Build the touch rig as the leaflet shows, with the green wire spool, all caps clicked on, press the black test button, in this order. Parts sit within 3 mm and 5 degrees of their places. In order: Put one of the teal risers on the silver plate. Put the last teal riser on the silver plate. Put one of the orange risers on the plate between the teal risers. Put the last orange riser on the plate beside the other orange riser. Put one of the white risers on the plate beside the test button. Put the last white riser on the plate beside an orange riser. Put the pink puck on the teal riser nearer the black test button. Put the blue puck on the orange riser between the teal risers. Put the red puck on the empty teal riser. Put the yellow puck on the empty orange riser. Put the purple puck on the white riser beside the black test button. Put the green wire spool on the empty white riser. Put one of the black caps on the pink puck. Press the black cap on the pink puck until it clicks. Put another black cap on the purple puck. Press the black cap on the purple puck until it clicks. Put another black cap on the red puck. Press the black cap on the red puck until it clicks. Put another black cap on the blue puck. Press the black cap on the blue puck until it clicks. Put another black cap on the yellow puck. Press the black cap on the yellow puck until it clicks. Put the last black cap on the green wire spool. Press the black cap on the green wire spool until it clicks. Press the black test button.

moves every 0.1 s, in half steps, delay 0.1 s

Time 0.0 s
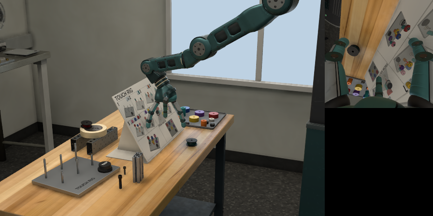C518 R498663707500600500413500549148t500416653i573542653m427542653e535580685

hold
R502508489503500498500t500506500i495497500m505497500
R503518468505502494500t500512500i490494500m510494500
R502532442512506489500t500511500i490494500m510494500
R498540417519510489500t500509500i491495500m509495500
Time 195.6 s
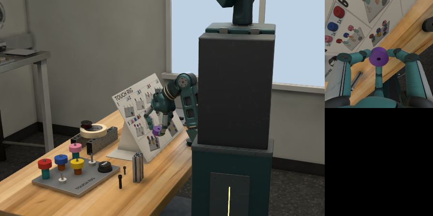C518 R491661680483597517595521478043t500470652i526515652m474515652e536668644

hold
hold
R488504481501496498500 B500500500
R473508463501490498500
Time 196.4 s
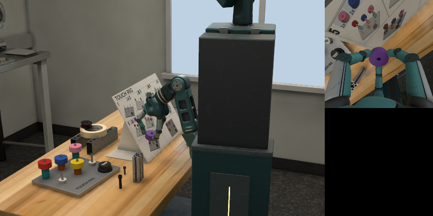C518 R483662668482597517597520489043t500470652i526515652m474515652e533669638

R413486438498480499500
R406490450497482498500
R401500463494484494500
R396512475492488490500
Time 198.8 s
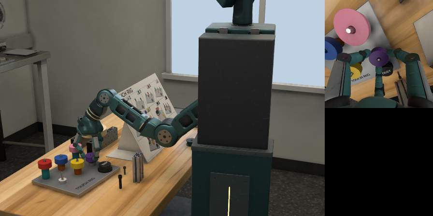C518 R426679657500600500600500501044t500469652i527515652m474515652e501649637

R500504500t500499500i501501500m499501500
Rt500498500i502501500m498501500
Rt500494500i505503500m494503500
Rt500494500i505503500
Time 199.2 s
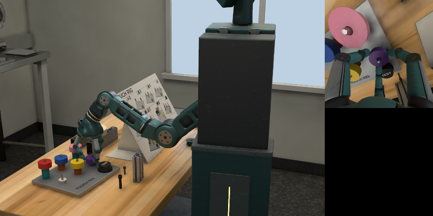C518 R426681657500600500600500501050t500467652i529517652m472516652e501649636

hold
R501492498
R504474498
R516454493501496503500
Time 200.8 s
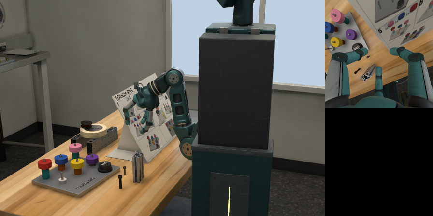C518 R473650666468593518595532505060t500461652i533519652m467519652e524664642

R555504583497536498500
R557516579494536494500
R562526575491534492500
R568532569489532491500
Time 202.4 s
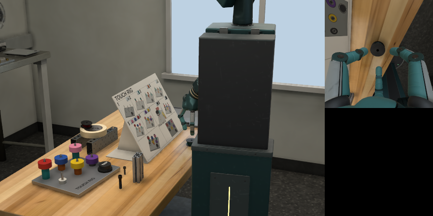C518 R528676716500600500581500441060t500461652i533519652m467519652e551664659

hold
R496520500
R492542498
R493550496
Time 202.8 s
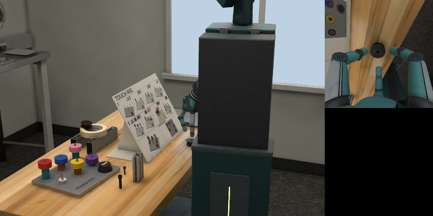C518 R527679716500600500581500441060t500461652i533519652m467519652e552665658

R494546499
R498538499
R500528500t500502500i498499500m502499500
R500516500t500508500i493496500m507496500
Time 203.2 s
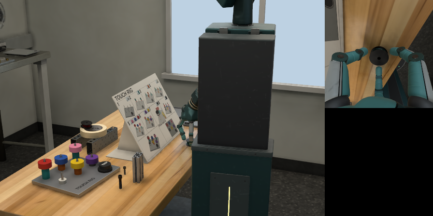C518 R527688715500600500581500441060t500461652i533519652m467519652e552668653

Rt500512500i490494500m510494500
Rt500512500i490494500m510494500
R500500500t500505500i496498500m505497500
Rt500500499m502499499
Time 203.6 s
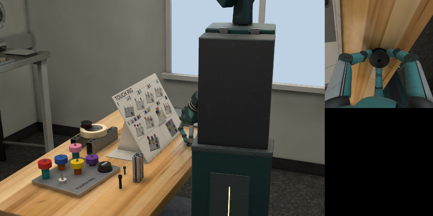C518 R526689716500600500581500441040t500472652i525515653m475514653e552668651

Rt500505498i493496497m508496497
Rt500511496i486492494m514492494
Rt500513495i483490492m517490492
hold
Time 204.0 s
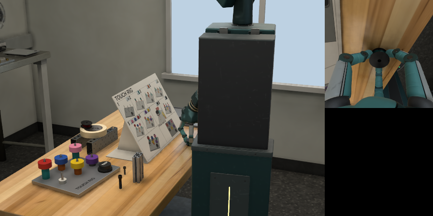C518 R527689716500600500581500441037t500474652i524514652m477514652e552668651

hold
R496480495t500511496
R489458487502496501500
R471446464506490501500
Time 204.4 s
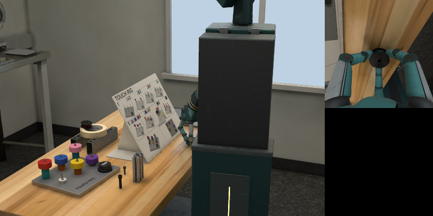C518 R526686715500600501581501441036t500474652i524514652m477513652e552668652

R453446439510484503500
R441450424513480506500
R436456420512476507500
R435462418509476508500
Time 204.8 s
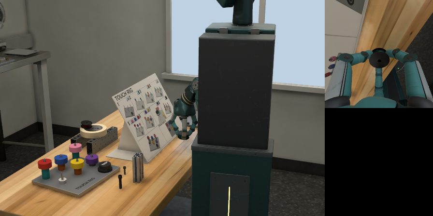C518 R515675702496600509588508453036t500474652i524514652m477513652e549669649

R433468417508476507500
R430470418506476509500
R428470419505474508500
R427472421505474508500
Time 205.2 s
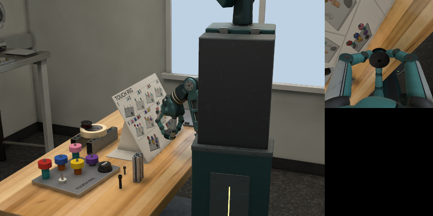C518 R501668684488598514594515470036t500474652i524514652m477513652e543670643

R425476422502476508500
R423480426499476506500
R420480428500476504500
R416484430498478503500
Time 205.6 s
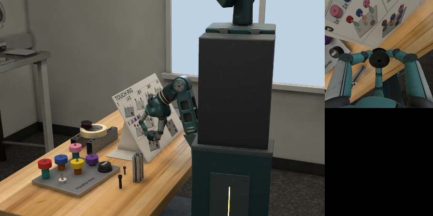C518 R484663668482597513597520488036t500474652i524514652m477513652e535670639

R413488431496478502500
R411492435496478500500
R408494440497480498500
R407496441496480495500
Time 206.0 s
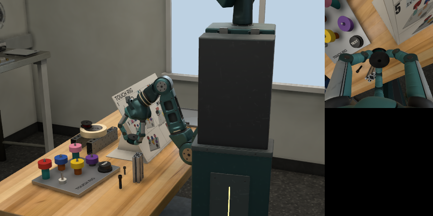C518 R465661653480598508598519504036t500474652i524514652m477513652e524666635

R403500444497480493500
R402504445498478492500
R403508448498478492500
R402510450498478492500
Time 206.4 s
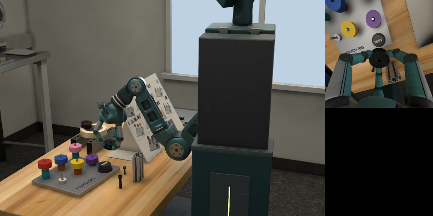C518 R444661640486599504597513519036t500474652i524514652m477513652e510659631

R402514450498478492500
R402518450498476492500
R403520451501474491500
R408522456500474493500
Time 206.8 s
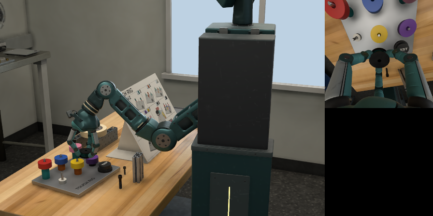C518 R423665629494600501593505535036t500474652i524514652m477513652e497648626

R414524457499476495500
R434526467499480495500
R457526479499486497500
R477516491m516492493
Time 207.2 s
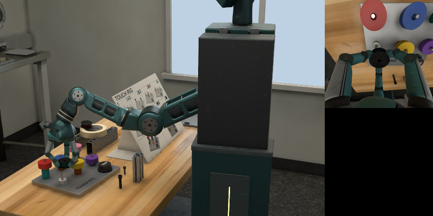C518 R407670620501600500586499550036t500474652i524514652m477513652e486632623

R491506499
hold
Rm516492493
Rm516492493
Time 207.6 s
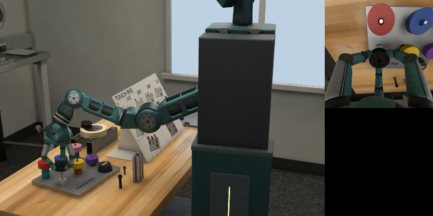C518 R405671619500600500586500552036t500474652i524514652m477513652e484629622

Rm516492493
R502502501m516492493
R501506503500498500500m516492493
R501508503m516492493
R501510503500500500500m516492493
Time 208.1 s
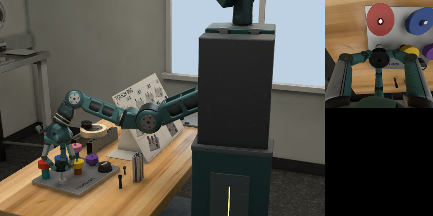C518 R405672620500600500585500552036t500474652i524514652m477513652e484630623

R499512502m516492493
R500510500m516492493
R500508500m516492493
R500512500m516492493
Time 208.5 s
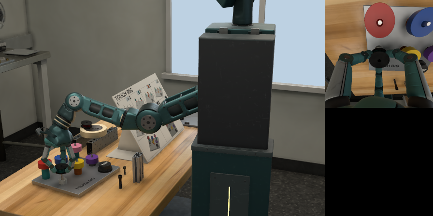C518 R405674620500600500585500552036t500474652i524514652m477513652e484630623

R500514500m516492493
R500512500m516493493
R502510501t500511496m516493493
R502510501m516493493
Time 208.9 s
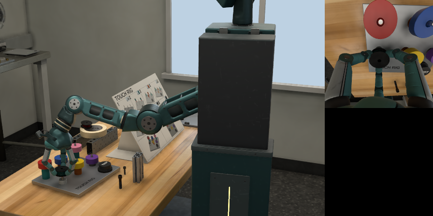C518 R405677620500600500585500552036t500474652i524514652m477513652e485631623

R499512502m516493493
R499512502m516493493
R499510502m516493493
R502512501m516493493
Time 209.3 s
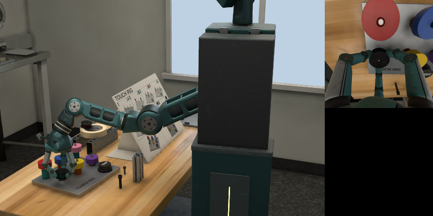C518 R405679620500600500585500552036t500474652i524514652m477513652e485631623

R502512501m516493493
R499510502t500507498i490494496m510495496
R499506502t500501500i498499500m502499500
Rt500499500i501500500m499500500
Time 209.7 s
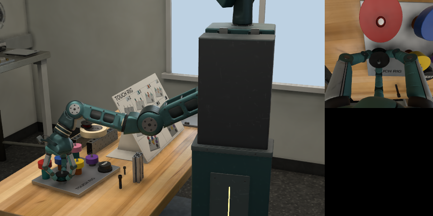C518 R405682620500600500585500552037t500474652i524514652m477513652e485632623

Rt500499500i501501500m499501500
Rt500499499i502501499m499501499
Rt500498500i502501500m498501500
Rt500492500i506504500m493504500
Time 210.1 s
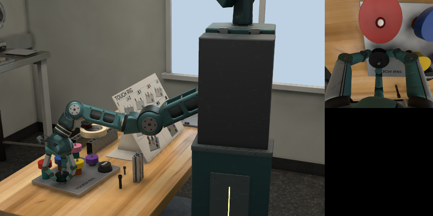C518 R405682620500600500585500552041t500472652i525515652m475515652e485632623

Rt500491500i507504500m491505500
Rt500493500i506504500m494504500
R501500498
hold
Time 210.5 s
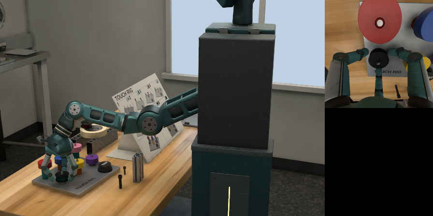C518 R405682620500600500585500552058t500463652i532518652m467519652e485632623

Rt500499500
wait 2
R500478500t500504500i497498500m504498500
R502454504t500510500i492495500m508495500
R505432519t500511500i491495500m510494500
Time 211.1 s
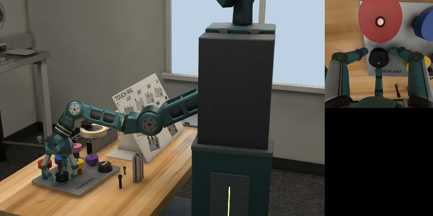C518 R405681620500600500585500552059t500462652i533519652m467519652e485632623

R511418537t500504500i497498500m503498500
R515412553499498502500t500504499i495497499m506497498
R518416562t500501500i499500500m502499500
R519418565500496500500t500503501i497498501m503498501
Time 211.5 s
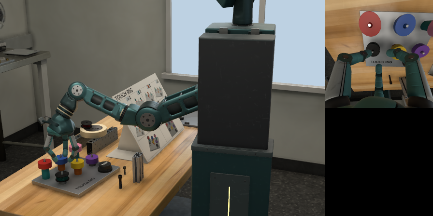C518 R407664627499600500585501552041t500472652i525515652m475514652e484628627

R519418565501494498500t500499501i501500501m499501501
R520418564t500505499i493496498m507496498
R520416564499496497500t500502500i498499500m501499500
R520416564499494497500t500504499i496498499m504497499
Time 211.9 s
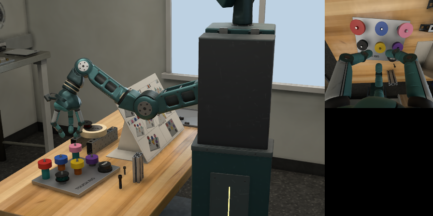C518 R411646641499600500584501555035t500474652i523513652m478513652e482620636

R520418564t500499500i501501501m498501501
R520418564501498498500
R520418564
R523420563
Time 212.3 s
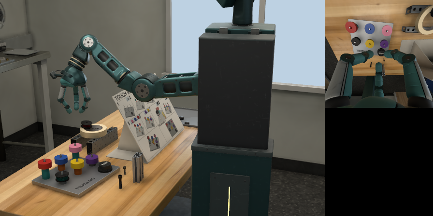C518 R415628655500600500582500558032t500476652i521512652m480512652e481606645

R523426558
R516446543500502500500
R511468525
R504488509
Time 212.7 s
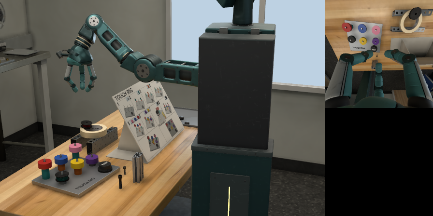C518 R420613667500600500582500557033t500475652i521512652m479512652e483592653

R501496503
hold
hold
B503500498
